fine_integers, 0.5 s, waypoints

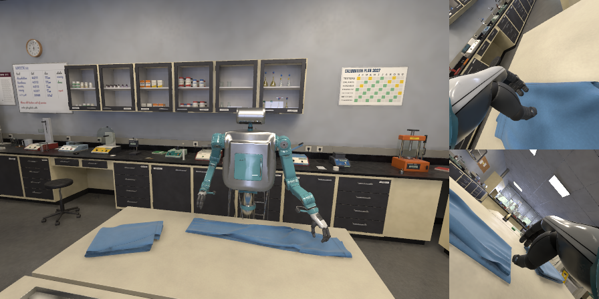R 198 -332 93, 65 0 -76, 76 0 65, 32, tips 15 23 124, 21 70 125, 4 70 125. L 393 436 69, 0 0 -100, -71 -70 0, 40, tips 15 -19 124, 21 -74 126, 4 -75 125. Base. Camera 1576 92 778, -97 -18 -18, -18 98 1
19768,-33243,9299,18101,18195,6640,3180,1506,2336,12398,2076,7029,12509,425,7002,12487,39261,43619,6892,28946,-12107,18,4003,1514,-1927,12437,2125,-7409,12575,400,-7453,12542,0,0,0

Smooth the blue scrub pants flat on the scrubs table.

19772,-33253,9293,18104,18195,6638,3170,1509,2348,12398,2072,7016,12508,413,7000,12461,36910,56649,5667,31306,-2683,-48,3983,1519,-1906,12435,2128,-7402,12578,409,-7456,12518,1,0,0
